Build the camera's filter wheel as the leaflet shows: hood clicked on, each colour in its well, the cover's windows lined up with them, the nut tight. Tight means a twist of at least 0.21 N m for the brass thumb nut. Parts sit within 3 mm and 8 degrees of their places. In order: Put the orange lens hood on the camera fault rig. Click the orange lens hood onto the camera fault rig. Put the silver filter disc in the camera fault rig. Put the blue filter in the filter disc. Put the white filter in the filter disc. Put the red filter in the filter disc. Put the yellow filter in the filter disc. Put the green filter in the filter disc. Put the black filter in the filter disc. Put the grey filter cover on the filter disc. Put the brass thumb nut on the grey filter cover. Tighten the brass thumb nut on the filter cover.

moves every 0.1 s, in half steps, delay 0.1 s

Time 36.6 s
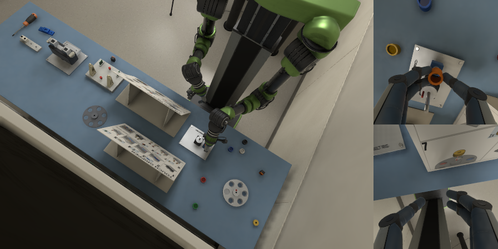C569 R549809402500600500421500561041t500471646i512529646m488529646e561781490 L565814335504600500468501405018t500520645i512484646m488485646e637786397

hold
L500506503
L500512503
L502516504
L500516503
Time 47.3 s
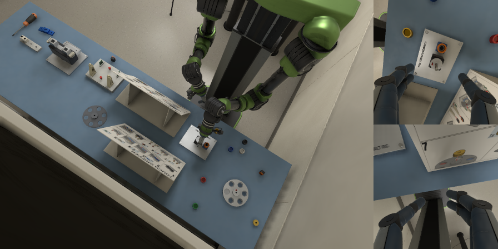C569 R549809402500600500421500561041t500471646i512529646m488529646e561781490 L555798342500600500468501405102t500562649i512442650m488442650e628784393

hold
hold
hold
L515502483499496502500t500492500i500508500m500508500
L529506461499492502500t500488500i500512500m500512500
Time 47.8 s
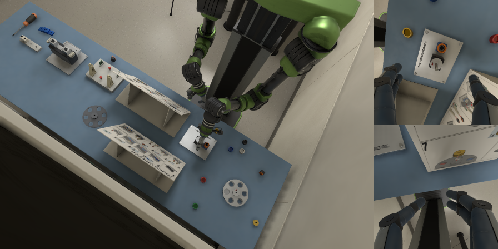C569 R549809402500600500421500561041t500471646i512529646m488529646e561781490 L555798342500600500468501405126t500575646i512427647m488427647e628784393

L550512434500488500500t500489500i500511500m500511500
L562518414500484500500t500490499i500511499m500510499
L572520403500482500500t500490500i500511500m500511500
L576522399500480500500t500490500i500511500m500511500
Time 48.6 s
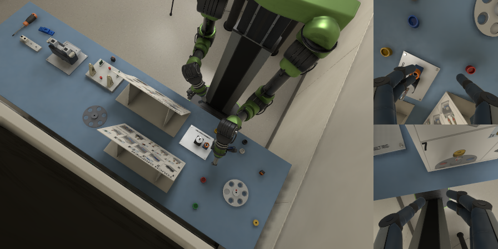C569 R549809402500600500421500561041t500471646i512529646m488529646e561781490 L573803317500600501484501401075t500548645i512456645m488456646e631784389

L578522396498480499500t500488486i500507491m500510488
L578520396498480499500t500495492i500503493m500504493
L578520396498480499500t500496495i500502498m500502498
L577520394497480500500t500499499m500501499
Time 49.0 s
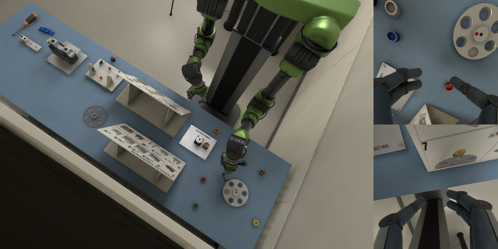C569 R549809402500600500421500561041t500471646i512529646m488529646e561781490 L586807299500600501495501400048t500534632i512468632m488469631e632783383

L575522396497480500500t500493497i500504498m500505498
L573522399497480500500t500499499i500502499m500501499
L567522412500482500500t500494497i500504498m500503499
L556522427500484500500t500502500i500498501m500498501
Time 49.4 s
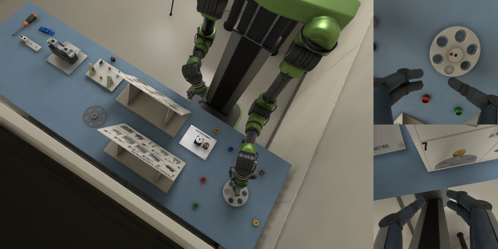C569 R549809402500600500421500561041t500471646i512529646m488529646e561781490 L598811282500600500506500400041t500530629i512471630m488472630e632781374

L539522449
L524520470497494500500
L511514488
L504508495498498499500
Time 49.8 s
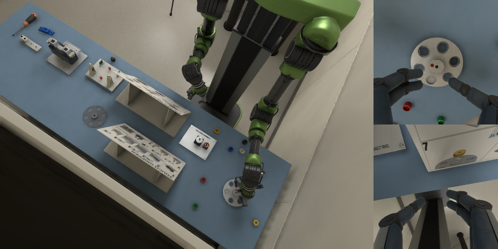C569 R549809402500600500421500561041t500471646i512529646m488529646e561781490 L605814272500600501513501401043t500531629i512470631m488470630e632779368

hold
hold
hold
L500498503
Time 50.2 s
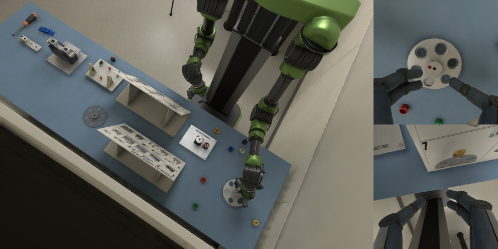C569 R549809402500600500421500561041t500471646i512529646m488529646e561781490 L606816271500600500514500401045t500531629i512470631m488470630e632779367

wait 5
L499498502
hold
hold
L499520504
L499542504502500501500
L500552506
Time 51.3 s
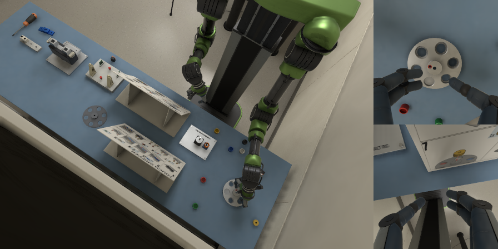C569 R549809402500600500421500561041t500471646i512529646m488529646e561781490 L606816271500600500514500401045t500531629i512470631m488470630e632779368

L500548503
L500540503
L500536503
L500530503500500500500
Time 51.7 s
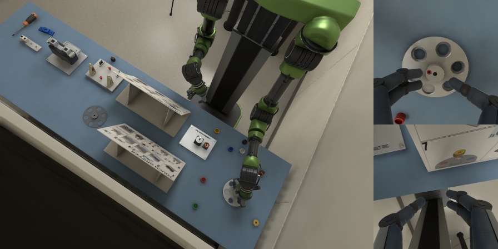C569 R549809402500600500421500561041t500471646i512529646m488529646e561781490 L605825271500600501514501401045t500531629i512470631m488470630e633779369

L500524503
L500516503
hold
hold
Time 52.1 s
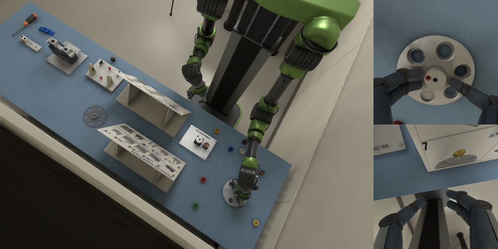C569 R549809402500600500421500561041t500471646i512529646m488529646e561781490 L605829271500600501514502401045t500531629i512470631m488470630e633779369

L502502501
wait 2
Lt500497501i500504500m500504500
L500502503t500496501i500505500m500505500
L500502503t500496500i500505499m500505500
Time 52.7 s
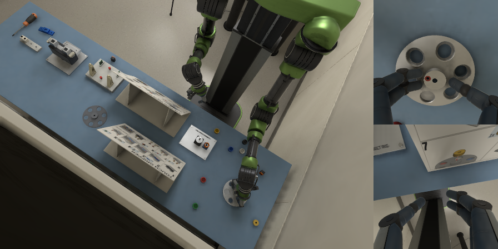C569 R549809402500600500421500561041t500471646i512529646m488529646e561781490 L605829271500600501514501401043t500531629i512470631m488471630e633779369

Lt500495500i500505500m500505500
Lt500495500i500505500m500505500
Li500499500m500499500
Lt500500501i500501500m500501500
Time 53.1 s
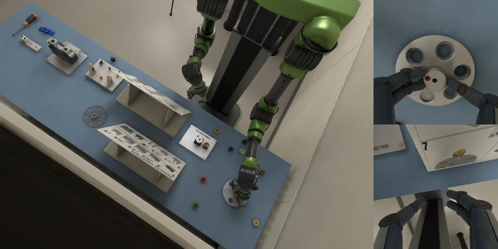C569 R549809402500600500421500561041t500471646i512529646m488529646e561781490 L605830271500600501514501401032t500525629i512476631m488476631e633779369

Lt500495497i500505498m500505498
Lt500489494i500510496m500510496
Lt500486492i500513495m500512495
L500496503i500512495
L500474503t500486493m500512495
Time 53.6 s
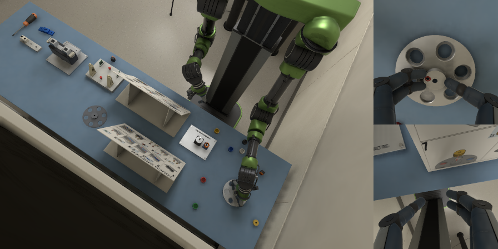C569 R549809402500600500421500561041t500471646i512529646m488529646e561781490 L605830271500600501514501401030t500523628i512476630m488477630e633779369

L498446506500502500500i500512495
L487412521499508502500t500487494
L470394543499514502500
L451404571500518500500
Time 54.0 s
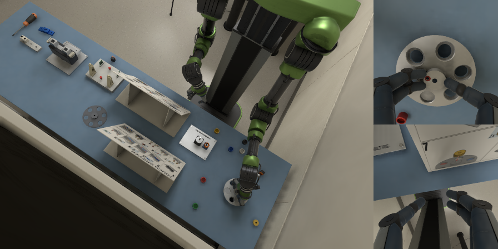C569 R549809401500600500421500561041t500471646i512529646m488529646e561781490 L604821273499600501512501401029t500523628i512476631m488477630e633779369

L434424594500520500500
L422448610500520500500
L418464617500522500500
L417472622500522500500
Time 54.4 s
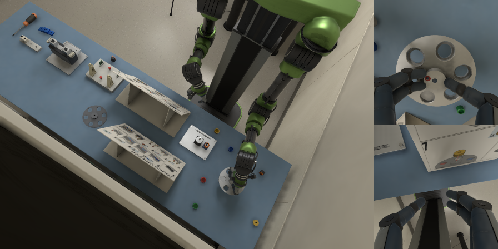C569 R549809402500600500421500561041t500471646i512529646m488529646e561781490 L594810287499600501501501400029t500523628i512476631m488477630e632781376

L416476623500522500500
L414476622500520500500
L416476620500520500500
L416476620500522500500
